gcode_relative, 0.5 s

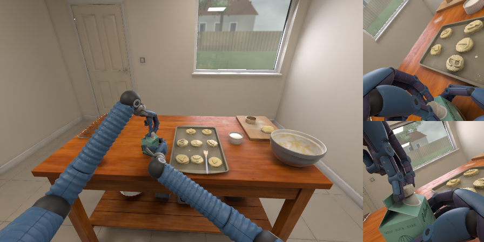R 816 224 55, 65 69 -31, 75 -65 12, 73, tips 15 -2 144, 23 86 143, 6 86 143, -10 88 137. L 814 211 141, 0 0 -100, -93 38 0, 24, tips 14 -22 144, 24 -62 142, 6 -61 142, -9 -32 67. Camera 110 8 567, 89 5 -45, 5 -100 0

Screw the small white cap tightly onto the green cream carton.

T1 G91 G1 X0.0 Y-0.1 Z0.0 A0.0 B0.0 C0.0 S58.7
T2 G91 G1 X0.1 Y0.4 Z-0.4 A-0.1 B0.0 C-25.0 S9.3
T2 M100 (thumb) -2.5 18.2 1.3
T2 M100 (index) 1.7 -8.8 3.8
T2 M100 (middle) 0.3 -8.1 3.9
T2 M100 (ring) 0.5 0.3 -2.1
